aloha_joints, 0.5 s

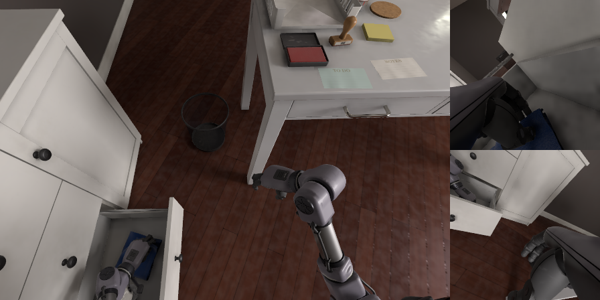R joints -11 10 139 30 -94 -24, 355 -223 487, 0 0 -100, 76 64 0, 60, tips 15 9 125, 24 84 125, 5 84 125, -11 40 66, -27 37 60. L joints -5 16 63 87 -38 -97, 375 274 151, 25 -16 -96, -75 60 -29, 17, tips 15 -31 124, 22 -63 125, 5 -63 125, -11 -40 66, -27 -38 60. Torso joints 50. Base. Head -20 62. Camera 220 -22 1144, 44 -16 -88, -34 -94 0
[-0.079, 0.273, 1.099, 1.523, -0.662, -1.692, 0.18, 0.015, -0.031, 0.124, 0.022, -0.063, 0.125, 0.005, -0.063, 0.125, -0.011, -0.040, 0.066, -0.027, -0.038, 0.060, -0.197, 0.168, 2.432, 0.523, -1.647, -0.423, 0.63, 0.015, 0.009, 0.125, 0.024, 0.084, 0.125, 0.005, 0.084, 0.125, -0.011, 0.040, 0.066, -0.027, 0.037, 0.060, 0.050, 0.000, 0.000, 0.000, -0.350, 1.081]

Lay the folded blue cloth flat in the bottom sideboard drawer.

[-0.074, 0.263, 1.108, 1.494, -0.659, -1.669, 0.30, 0.015, -0.025, 0.124, 0.022, -0.069, 0.125, 0.005, -0.068, 0.125, -0.011, -0.040, 0.066, -0.027, -0.038, 0.060, -0.197, 0.168, 2.432, 0.523, -1.647, -0.423, 0.63, 0.016, 0.009, 0.125, 0.024, 0.085, 0.125, 0.005, 0.085, 0.124, -0.011, 0.040, 0.067, -0.027, 0.037, 0.060, 0.050, 0.000, 0.000, 0.000, -0.349, 1.081]
